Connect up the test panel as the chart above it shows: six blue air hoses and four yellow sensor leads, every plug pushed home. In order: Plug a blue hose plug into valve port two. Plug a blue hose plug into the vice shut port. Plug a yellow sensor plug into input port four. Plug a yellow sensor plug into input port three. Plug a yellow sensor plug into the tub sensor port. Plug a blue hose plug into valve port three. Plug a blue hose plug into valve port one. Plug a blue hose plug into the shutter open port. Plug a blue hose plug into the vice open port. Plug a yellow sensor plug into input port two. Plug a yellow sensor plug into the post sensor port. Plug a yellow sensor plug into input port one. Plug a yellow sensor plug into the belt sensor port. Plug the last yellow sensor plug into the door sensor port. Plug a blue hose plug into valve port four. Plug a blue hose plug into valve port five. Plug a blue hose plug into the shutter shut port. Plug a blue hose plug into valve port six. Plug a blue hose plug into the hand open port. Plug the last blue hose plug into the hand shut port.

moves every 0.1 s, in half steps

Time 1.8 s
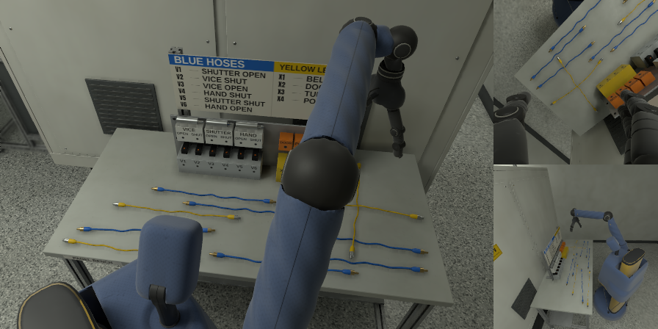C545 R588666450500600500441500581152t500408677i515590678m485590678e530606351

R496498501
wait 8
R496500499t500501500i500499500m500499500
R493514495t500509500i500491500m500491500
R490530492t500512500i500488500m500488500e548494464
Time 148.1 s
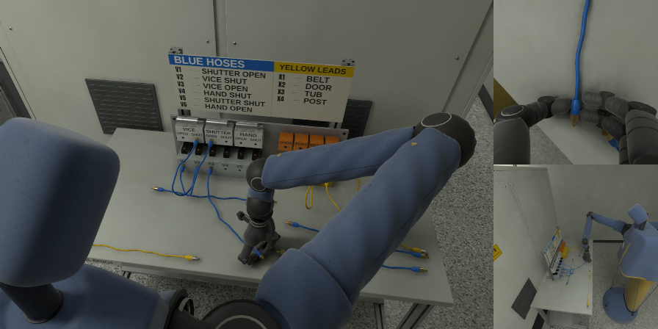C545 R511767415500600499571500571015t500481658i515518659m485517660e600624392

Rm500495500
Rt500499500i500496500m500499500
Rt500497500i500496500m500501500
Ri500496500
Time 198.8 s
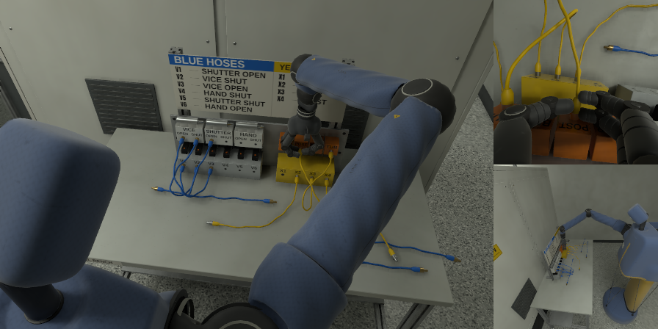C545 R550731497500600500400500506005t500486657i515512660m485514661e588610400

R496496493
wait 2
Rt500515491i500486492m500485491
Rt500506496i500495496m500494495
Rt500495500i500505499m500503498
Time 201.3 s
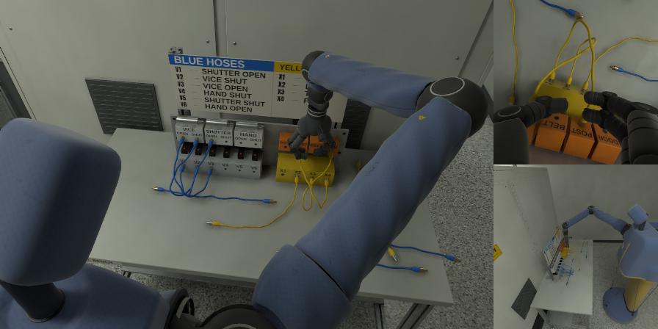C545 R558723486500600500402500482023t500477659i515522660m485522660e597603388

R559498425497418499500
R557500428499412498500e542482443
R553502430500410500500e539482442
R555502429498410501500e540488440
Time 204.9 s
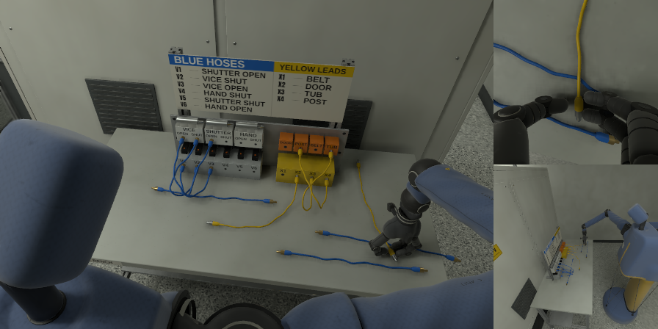C545 R618765417500600499599500515023t500477659i515522660m485522660e637634320

R478508494502500495500e501516502
R489508497502500495500
hold
hold
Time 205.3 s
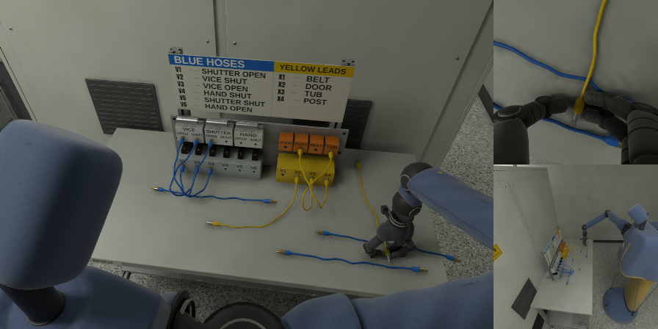C545 R615767416503600500599497515022t500477658i515521660m485522660e637636320

hold
Ri500500501
hold
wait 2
R503500501501510497500t500504501i500495500m500496501
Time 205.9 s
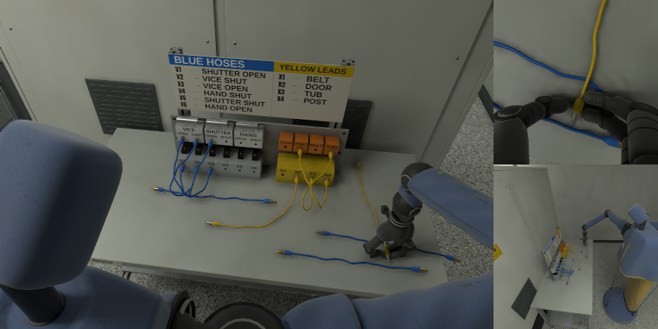C545 R615767417503600501599497515022t500477658i515522660m485522660e637636320

R506500503501518497500
R505500502500522500500i500494499m500495500
R502500499500522500500t500503501i500494500m500495500
R499500498500518500500i500495500m500495500
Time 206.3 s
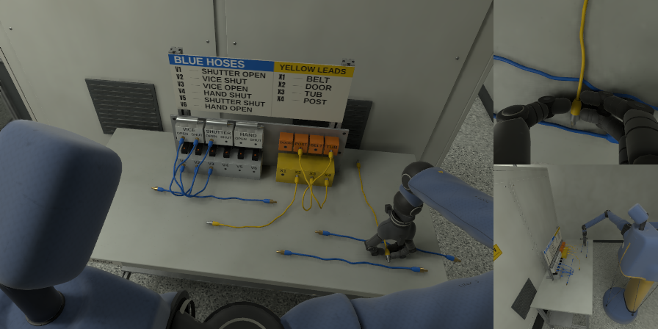C545 R616767417503600500600497501012t500482658i515516660m485517660e637636321

R499500498499514498500t500502501i500495500m500495500
Rt500497501i500494500m500500499
Rt500497500m500501499
Rt500503499i500497498m500496498
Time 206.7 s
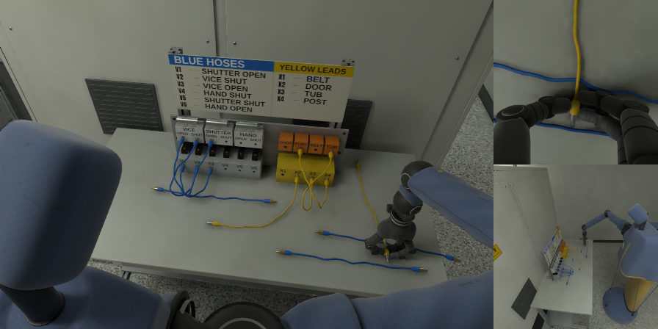C545 R616767417504600500600496495010t500481658i515511661m485516660e637636321

Rt500511495i500492495m500489496
R496500497500500500500t500518490i500488491m500484492
Rt500519489i500485491m500484491
hold
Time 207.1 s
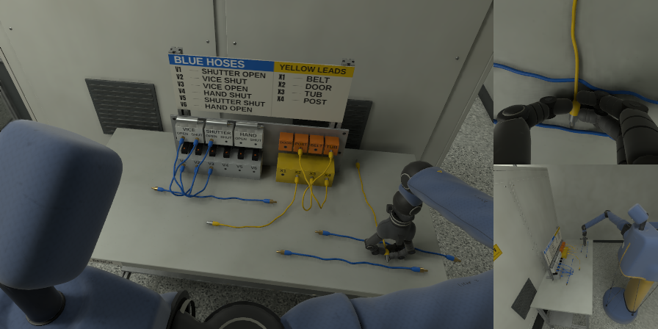C545 R616767417504600500600496495005t500484657i515510659m485513659e637637321

Rm500484492
hold
hold
R499476498
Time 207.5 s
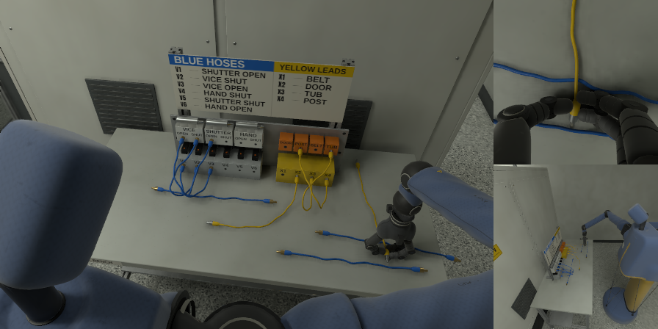C545 R616767417504600500600496495005t500484657i515510659m485513659e637637321

R498448501
R496402509501500502500t500516490i500486492
R495366516t500513493i500489494m500487494e501468488
R495356525499500503500e497462504
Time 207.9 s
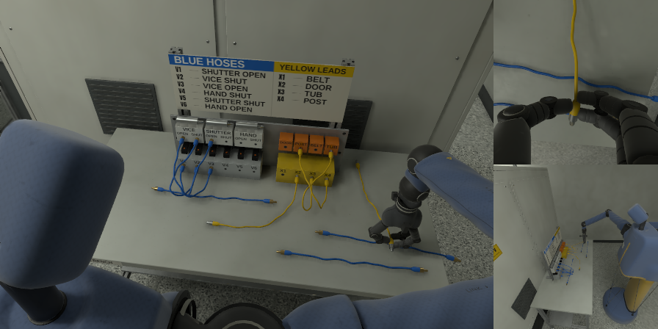C545 R616749419503600501600497495005t500484657i515510659m485513660e638633317

R494368531t500515492i500487493m500485493e495464516
R496378534497500504500t500518489i500485491m500483491e491456525
R496394534e488446529
R497410531i500485491e487440530
